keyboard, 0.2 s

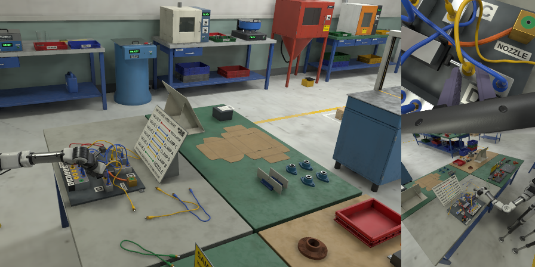R -426 929 1446, 25 79 56, 91 0 -42, 22. Base. Camera 1003, 2 43 90, 100 -5 0

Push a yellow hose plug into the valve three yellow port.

> a5 r20 s12
